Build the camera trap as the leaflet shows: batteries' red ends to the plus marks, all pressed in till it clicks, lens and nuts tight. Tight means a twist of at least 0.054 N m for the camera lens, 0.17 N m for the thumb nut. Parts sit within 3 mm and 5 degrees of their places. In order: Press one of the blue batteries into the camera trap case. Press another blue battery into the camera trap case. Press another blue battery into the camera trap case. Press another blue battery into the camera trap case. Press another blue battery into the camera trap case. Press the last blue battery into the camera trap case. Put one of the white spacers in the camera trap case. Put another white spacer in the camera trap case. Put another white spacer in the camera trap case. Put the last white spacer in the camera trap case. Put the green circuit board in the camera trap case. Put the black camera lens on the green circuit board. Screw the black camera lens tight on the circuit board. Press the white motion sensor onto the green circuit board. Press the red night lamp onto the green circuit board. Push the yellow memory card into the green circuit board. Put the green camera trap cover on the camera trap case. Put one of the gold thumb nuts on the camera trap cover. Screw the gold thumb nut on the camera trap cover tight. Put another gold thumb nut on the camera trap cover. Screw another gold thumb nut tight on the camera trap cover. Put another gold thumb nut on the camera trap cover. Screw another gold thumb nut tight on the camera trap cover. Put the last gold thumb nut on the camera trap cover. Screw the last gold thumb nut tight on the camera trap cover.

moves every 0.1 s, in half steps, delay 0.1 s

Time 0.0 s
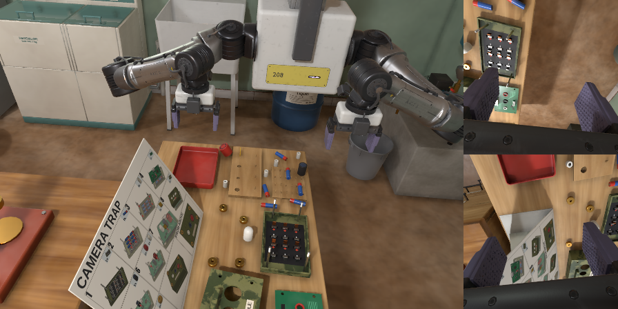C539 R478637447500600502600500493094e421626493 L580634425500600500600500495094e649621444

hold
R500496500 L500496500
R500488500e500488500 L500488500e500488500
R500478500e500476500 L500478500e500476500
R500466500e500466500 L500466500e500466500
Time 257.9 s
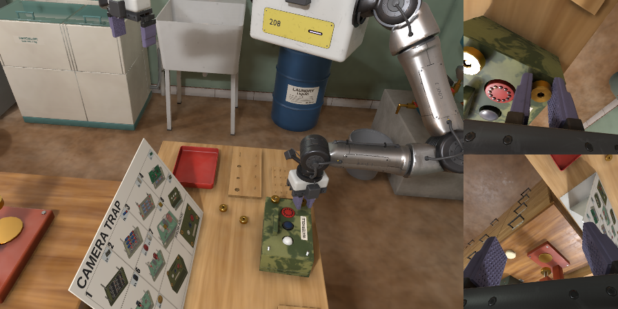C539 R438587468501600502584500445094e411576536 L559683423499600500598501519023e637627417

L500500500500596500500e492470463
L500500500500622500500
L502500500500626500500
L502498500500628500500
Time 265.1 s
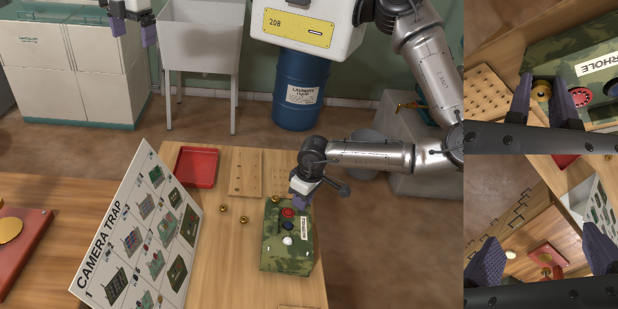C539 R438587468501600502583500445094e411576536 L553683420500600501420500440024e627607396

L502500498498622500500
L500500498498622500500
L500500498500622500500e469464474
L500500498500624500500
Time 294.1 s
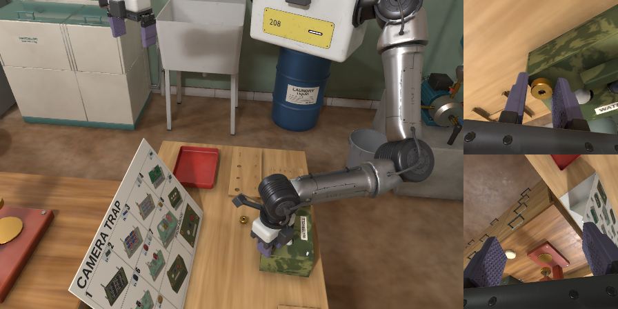C539 R438587468501600502584500445094e411576536 L531682386500600500560500580027e605633413

hold
L498500498500508500500
L498500498500550500493
L498500500500596500500e512470469
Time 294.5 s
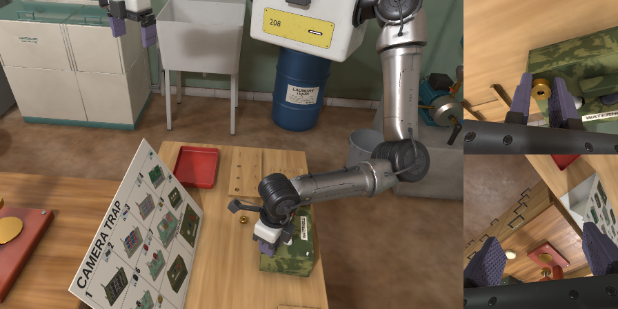C539 R438587468501600502584500445094e411576536 L531682386500600500557500582024e605633413

L498500500500624500500
L500500500500630500500
L500500500500628502500
L500500500500628500500
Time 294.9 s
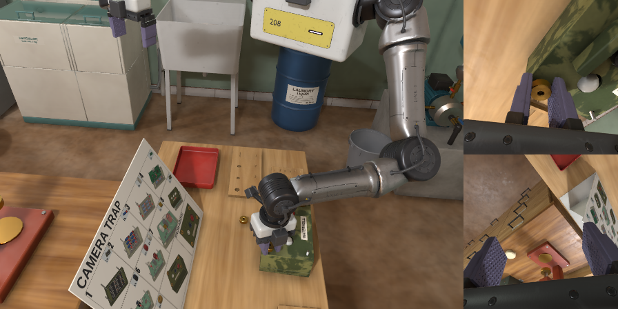C539 R438587468501600502584500445094e411576536 L533683384500600500600500510023e607626405

L500500500500628500500e504464468
L500500500500628500500
L500500500500628500500
L500500500500628500500
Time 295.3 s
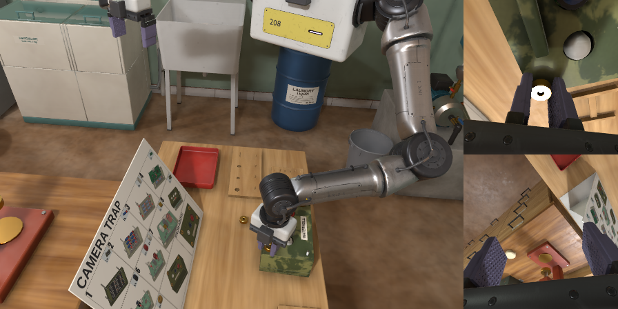C539 R438587468501600502584500445094e411576536 L532683381500600500569500428023e608619400

L500498500500626500500
L500498500500626500500
L500498500500626500500
L500498500500628500500e492468479
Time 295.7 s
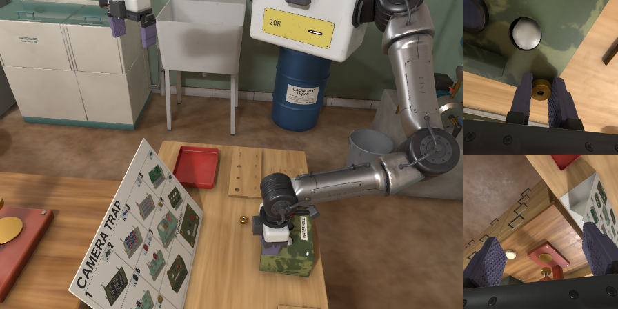C539 R438587468501600502584500445094e411576536 L529683380500600500487500401023e607614396

L500500500500628500500
L498500500500626500500
L500500500500626500500
L500500500500626500500
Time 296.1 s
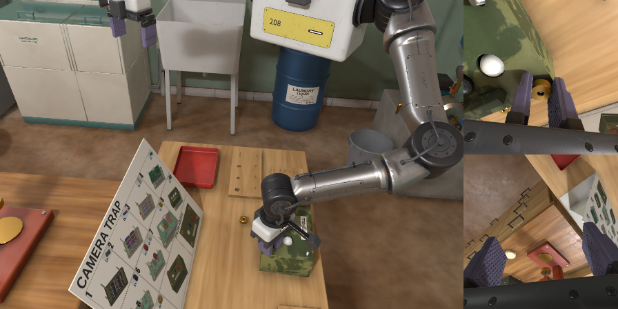C539 R438587468501600502584500445094e411576536 L526683382500600500415500448023e606608392

L500500500500628500500
L500500500500628500500e490472485
L500500500500626500500
L498500500500626500500
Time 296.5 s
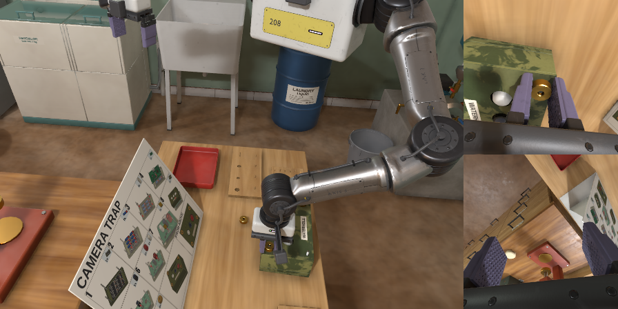C539 R438587468501600502584500445094e411576537 L526683385500600500406500535023e604603389

L498500500500626500500
L498500500500620500514
L498500500500578500509
hold
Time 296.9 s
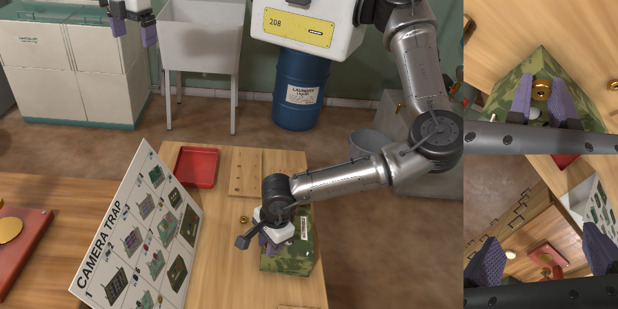C539 R438587468501600502584500445094e411576536 L528683387500600500464500593023e602599388

hold
L502500500500500500500
hold
hold
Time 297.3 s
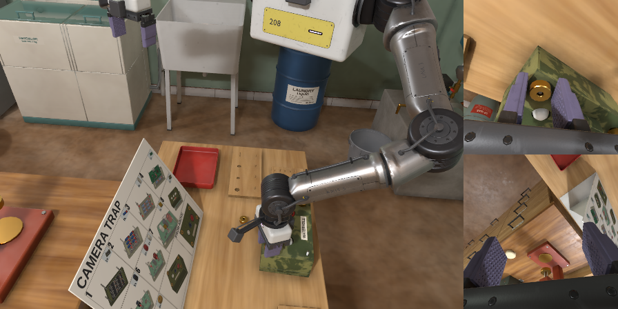C539 R438587468501600502584500445094e411576536 L528683387500600500470500595032e602599388

hold
hold
hold
L500500498500454500500
L500500498500408500500e505510505
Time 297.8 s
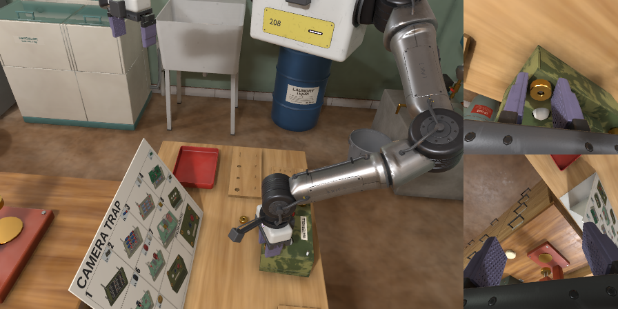C539 R438587468501600502584500445094e411576536 L528683386500600500460500592032e602600388

L500500500500384500500
L500500502500382500500
L500502502500382500500
L500502500500384500500
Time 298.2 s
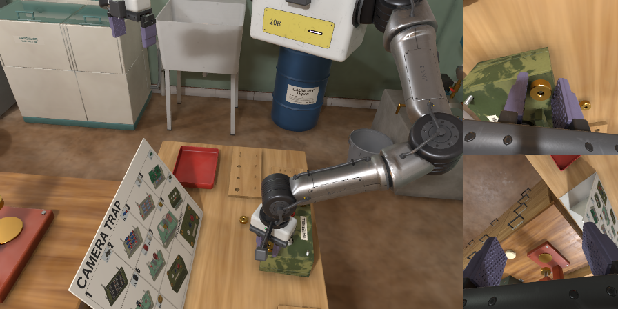C539 R438587468501600502584500445094e411576536 L526683384500600500405500532032e604604390

L500500500500384500500
L500500500500382500500
L502500500500382500500e507518511
L502500500500382500500
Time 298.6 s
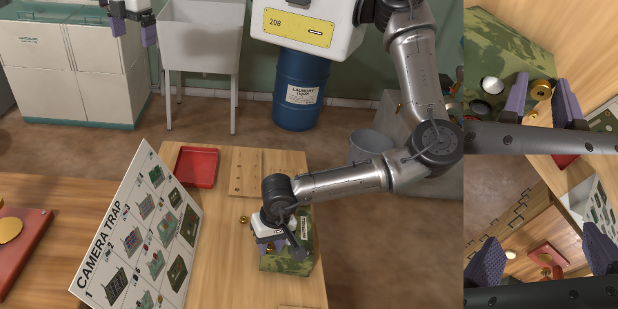C539 R438587468501600502584500445094e411576536 L526683382500600500412500452032e606608393

L500500500500382500500
L500502500500384498500
L498500500500384500500
L498500500500382500500
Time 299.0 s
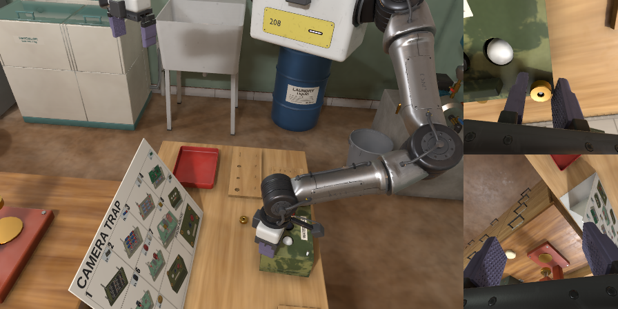C539 R438587468501600502584500445094e411576537 L529683380500600500476500403032e607613396

L500498500500382500500e502522514
L500500500500384500500
L500500500500384500500
L500500502500382500500
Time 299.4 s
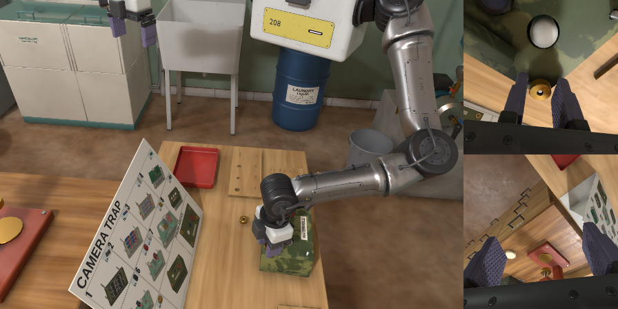C539 R438587468501600502584500445094e411576536 L531683381500600500555501417032e608619399

L500500502500382500500
L500500500500382500500e498524520
L500500500500384500500
L500500498500382500500
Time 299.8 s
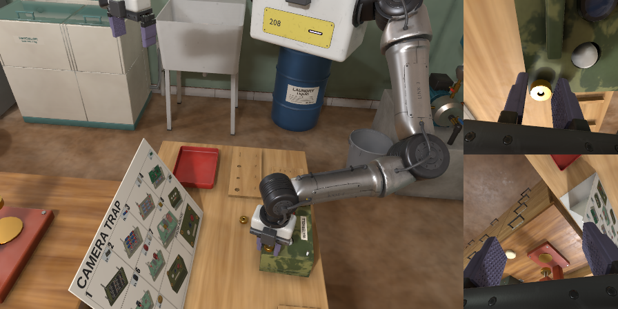C539 R438587468501600502584500445094e411576536 L533682383500600500599500485032e607624404

L498502502500382500500
L498502502500384500476
L500500500500384500500e493528527
L502500500500390500468
